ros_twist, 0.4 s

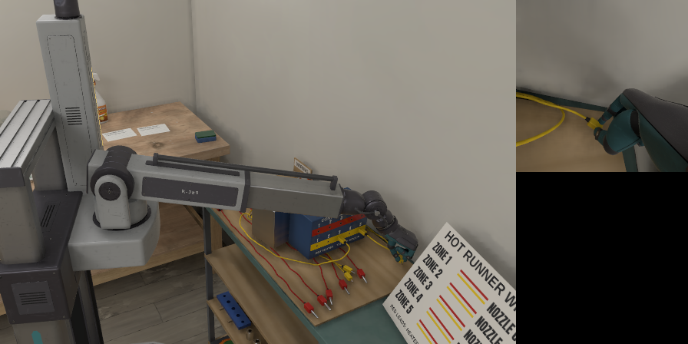R 874 -74 893, 0 1 -100, 98 -17 0, 0, tips 15 42 120, 16 62 122, 7 33 73, -8 29 64, -17 31 56. Base. Camera 249 -1257 1884, 13 87 -48, 99 -14 1

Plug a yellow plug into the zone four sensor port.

twist: {linear: {x: -0.028, y: -0.049, z: 0.006}, angular: {x: 0.00, y: 0.00, z: -0.69}}
gripper: {position: 0.000}
thumb: {thumb_x: 0.000, thumb_y: 0.000, thumb_z: 0.000}
index: {index_x: 0.000, index_y: 0.000, index_z: 0.000}
middle: {middle_x: 0.000, middle_y: 0.000, middle_z: 0.000}
ring: {ring_x: 0.000, ring_y: 0.000, ring_z: 0.000}
little: {little_x: 0.000, little_y: 0.000, little_z: 0.000}
cmd_vel: {linear: {x: 0.000, y: 0.000}, angular: {z: 0.000}}
